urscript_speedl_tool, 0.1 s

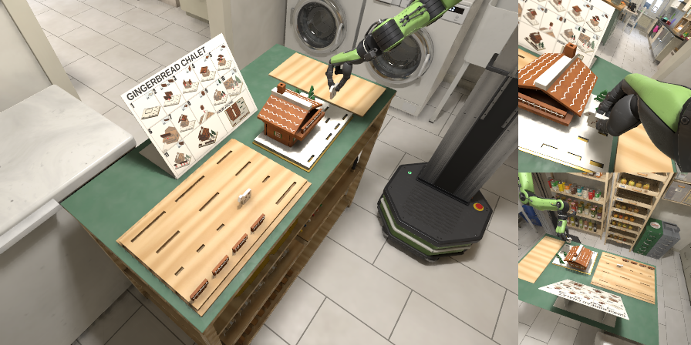R 244 667 893, -10 99 -14, -76 1 65, 4, tips 15 36 125, 24 54 126, 6 56 125, -10 43 56. Base. Camera 836, -1 78 62, 100 1 0

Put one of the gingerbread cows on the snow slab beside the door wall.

speedl(in_tool([-0.009, 0.001, 0.058, 0.00, 0.00, 0.00]), a=5)
rq_move(255)
set_thumb([0.000, 0.000, 0.000])
set_index([0.000, 0.000, 0.000])
set_middle([0.000, 0.000, 0.000])
set_ring([0.000, 0.000, 0.000])
set_base([0.000, 0.000, 0.00])
